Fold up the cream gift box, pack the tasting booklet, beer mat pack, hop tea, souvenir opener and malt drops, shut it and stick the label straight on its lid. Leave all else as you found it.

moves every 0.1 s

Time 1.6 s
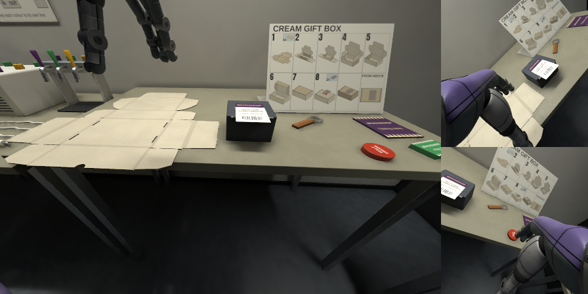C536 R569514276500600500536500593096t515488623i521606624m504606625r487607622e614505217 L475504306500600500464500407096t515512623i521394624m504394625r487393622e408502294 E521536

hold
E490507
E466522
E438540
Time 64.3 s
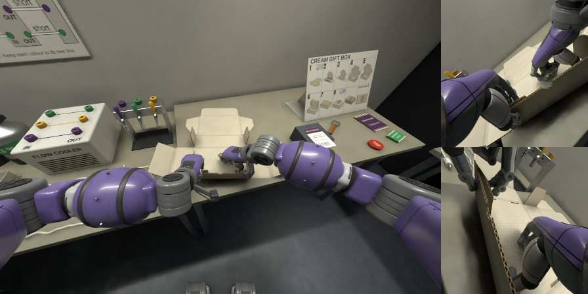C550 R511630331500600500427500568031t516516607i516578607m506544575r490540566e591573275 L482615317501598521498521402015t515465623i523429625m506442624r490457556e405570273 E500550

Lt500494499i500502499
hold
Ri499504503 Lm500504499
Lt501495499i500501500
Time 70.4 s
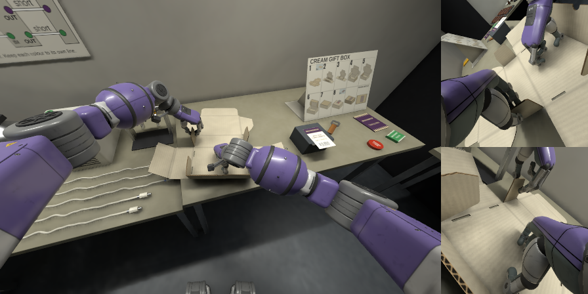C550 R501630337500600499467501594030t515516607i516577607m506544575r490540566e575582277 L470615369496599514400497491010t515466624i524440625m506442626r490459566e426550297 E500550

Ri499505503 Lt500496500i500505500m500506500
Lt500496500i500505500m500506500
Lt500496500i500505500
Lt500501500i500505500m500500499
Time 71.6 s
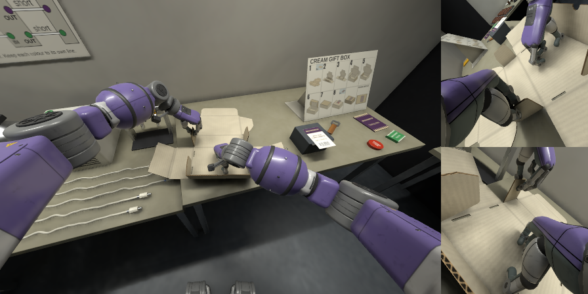C550 R501630337500600499467501594030t516516607i516578607m506544575r490540566e575582277 L470615369496599514400497492000t515460624i524449624m507448625r490459560e426550297 E500550

Ri498507503
Lr500499498
L499502502
hold
Lr500499499
Rt505498500
Ri498507503
hold
L499500500
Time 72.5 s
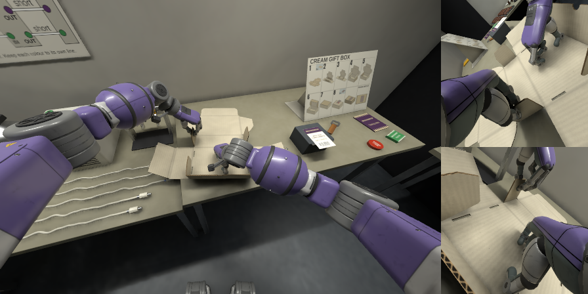C550 R501630337500600499467500594030t516516607i516578607m506544575r490540566e575582277 L470615369496599514400497491000t515460624i524449624m507448625r490457556e426550297 E500550

L499498497
Ri498508503 L499497493500502500500
Rt505498501 L499496490
L500496486499502500500
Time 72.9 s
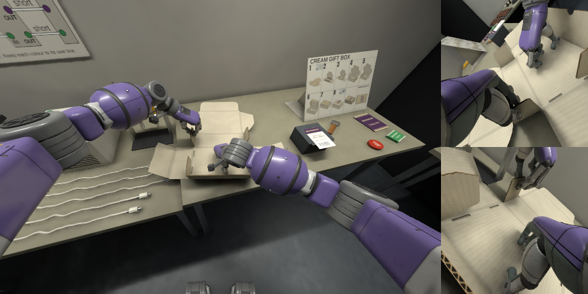C550 R501630337500600499467501594030t516516607i516578607m506544575r490540566e575582277 L470613366496599515400497493000t515460624i524449624m507448625r490457556e421549295 E500550

L500496482498503500500
L500498480498503500500
Rt504499500 L501500479499503500500
L501503481506502501500e476496486
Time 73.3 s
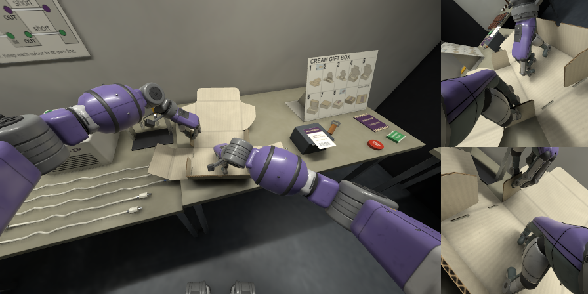C550 R501630336500600499467501594031t516515607i516579607m506544575r490540566e575582277 L470611359497599516400497497000t514461624i524449624m506449624r490457556e413549291 E500550

L500505483513501501500t508461477m498519490
L500507483516501500500
Rt503499501 L500508483516500500500
L500510484516500500500
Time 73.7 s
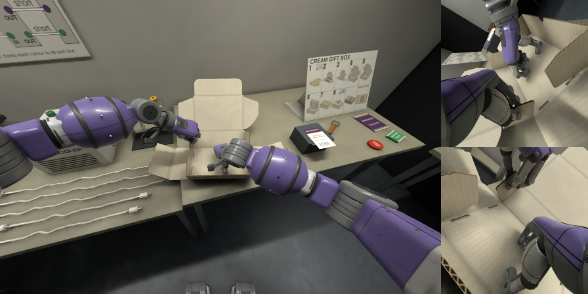C550 R501630337500600499467500594031t516515607i516579607m506544575r490540566e575582277 L470612354496591541400497497000t514461624i524449624m506449624r490457556e402548283 E500550

L501512483515501500500
L501514482508501500500
L501517482
L500518484498500500500
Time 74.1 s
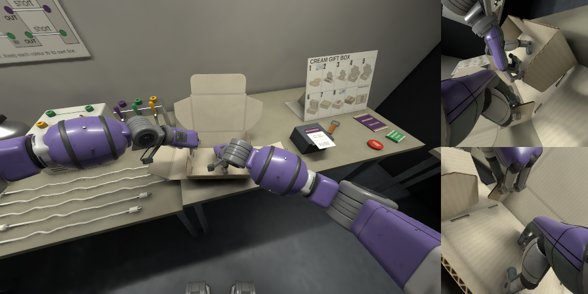C550 R501630337500600500467500594031t516516607i516579607m506544575r490540566e575582277 L470614348496583556400497497000t514461624i524449624m506449624r490457556e396550277 E500550

Rt503499501i498506504 L500520487
L500518492
L499516498
L499515501
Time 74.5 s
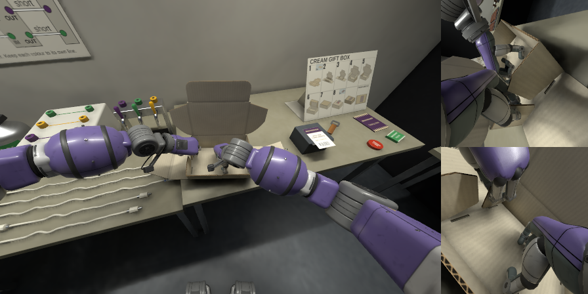C550 R501630337499600500467500594031t515516607i516579608m506544575r490540566e575583278 L471619345496583556400498497000t514461624i524449624m506450624r490457556e395552275 E500550

Rt502498501 L498515502
Ri498505503 Lt509460476m499517491
Lt507461477m498519489
L498512503
hold
R502516499
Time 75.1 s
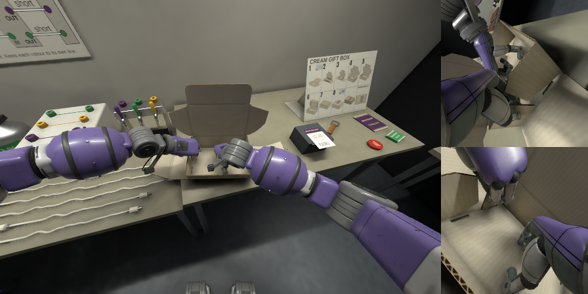C550 R501630337499600500467500595031t515516607i516579608m506544575r490540566e575583278 L471619345497583556400498497000t514461624i524449624m506450623r490457556e396553275 E500550

R505498498e506495502 L498513503499499500500
R507477497 L497512502500499500500
R508458498t499500500i499501501 L497512501501499501500
R507452494499499500500t499501499i501496497 L498512500501499501500
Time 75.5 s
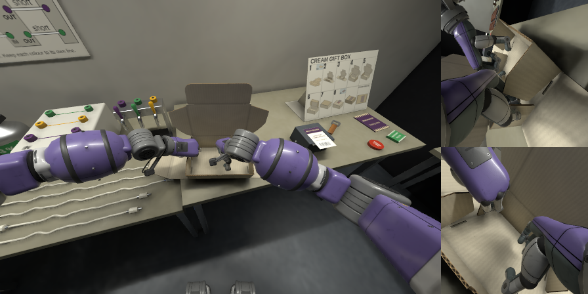C550 R503618334500600499468501595034t517514608i515584611m506544575r490540566e579579279 L471619344496580559400498496000t513461624i524449624m506450624r490457556e395554273 E500550

R508460485499497499500i501495497 L498512499501500501500
R510473474498496499500i501496498 L497512499501500501500
R511490463497494499500e521495490 L497512499501499500500
R511507459497493499500e522499484 L497512499501499500500
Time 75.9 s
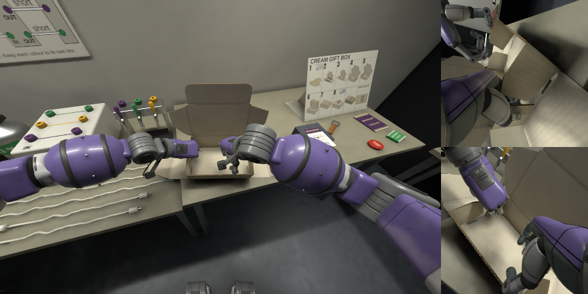C550 R508609321501600497461503592031t516515607i516579608m506544575r490540566e586575277 L471619344496577563400498496000t513461624i524449624m507450624r490457556e394556271 E500550

R508524474497495499500 L497512499501499501500
R505533492497497499500 L497512498502499501500
R502521509 L498513498503499501500
R501502519500499500500 L498513498504500501500
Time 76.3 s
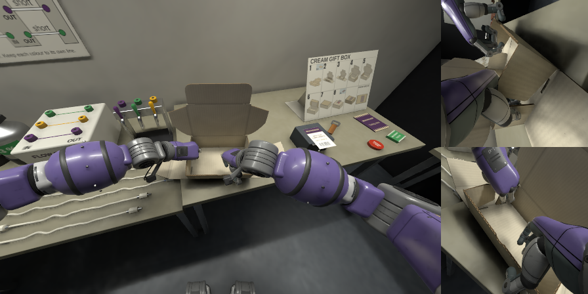C550 R510618319503600495458506590031t516515607i516579608m506544575r490540566e590577272 L471619344495573569400498495000t513461624i524449624m507450624r490457556e394559268 E500550

R500495520 L497513498506500501500
R499497517 L497513498509499500500
R499499511 L498514498510499501500
R500500507t499501500 L498514498511500501500
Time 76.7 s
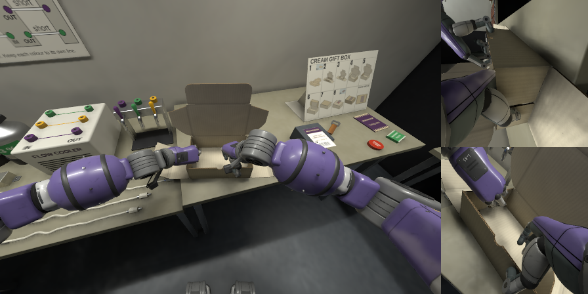C550 R510616325502600495457505590031t516515607i516579608m506544575r490540566e588576275 L471620344495561579400499495000t513461624i524450624m507450624r490457556e394566262 E500550

R500501504 L498513498510500501500
L497513499508499501500
L497512499504499501500
R501499499
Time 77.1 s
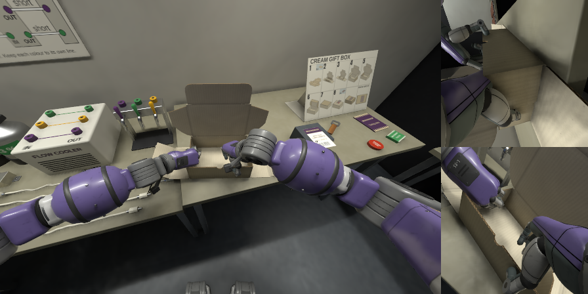C550 R510616326502600495457505590031t516515607i516579608m506544575r490540566e588576275 L471620344495553585400499495000t513461624i524450624m507449625r490457556e395573256 E500550

R508489490499497499500t499501499
R517480482498494499500
R529479488498491499500
R540483499497487498500t501499500e536470488
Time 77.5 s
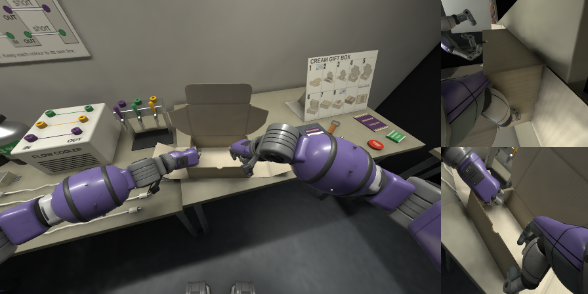C550 R520608320505600494448507585030t515516607i516579608m506544575r490540566e596571272 L471620344495553585400499495000t513461624i524450624m507449625r490457556e395572256 E500550

R544484505496485498500
R545484507496485498500
R545484507497485498500
R541486506497487498500
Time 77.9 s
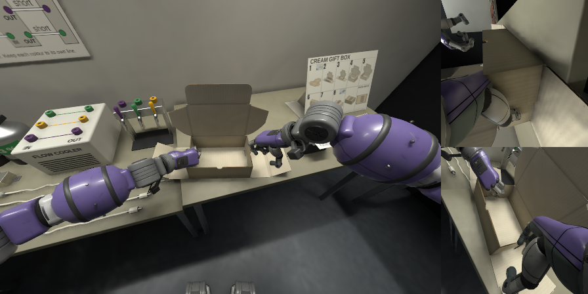C550 R540601323510599491430513571031t516516607i516579608m506544575r490540566e610558266 L471620344495553585400499495000t513461624i524450624m507449625r490457556e395572256 E500550

R526491505498492499500
hold
R500500502
hold
hold
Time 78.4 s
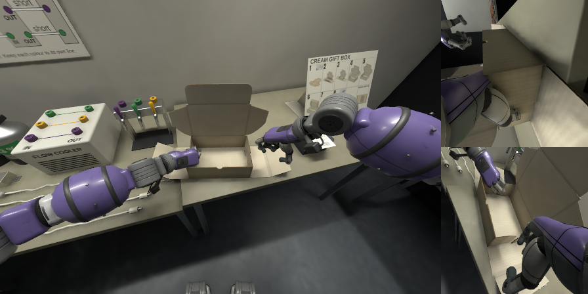C550 R544599323510599491427514567031t516516607i516579608m506544575r490540566e613554264 L471620344495553585400499495000t513461624i524450624m507449625r490457556e395572256 E500550

hold
hold
R499502502
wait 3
Rt500499501i500501502
Rt501496508i500506510m500501511
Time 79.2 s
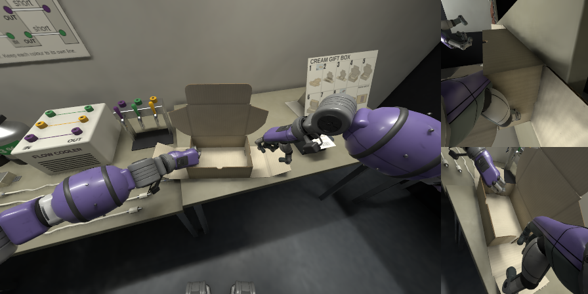C550 R544600323510599491427514567032t516515608i516580610m506544575r490540566e612554264 L471620344495553585400499495000t513461624i524450624m507449625r490457556e395572256 E500550

Rt502487515i502517516m499511533
Rt498479514i504522512m499541546
Rt499479507i507517505m501554536
Ri506508501m502547515
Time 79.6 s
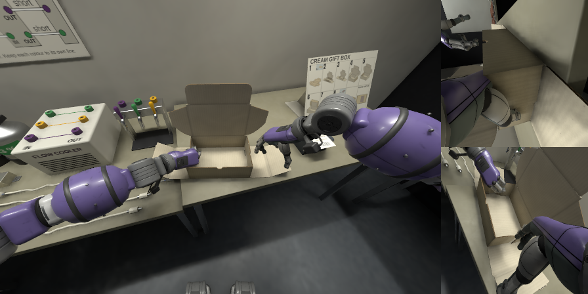C550 R544600323510599491427514567090t516492623i521605624m506589626r490540566e612554264 L471620344495553585400499495000t513461624i524450624m507449625r490457556e395572256 E500550

Rt500495500i504503500m501526502
Rt499497500
hold
Rt501507501i497500500m498501500r500496502
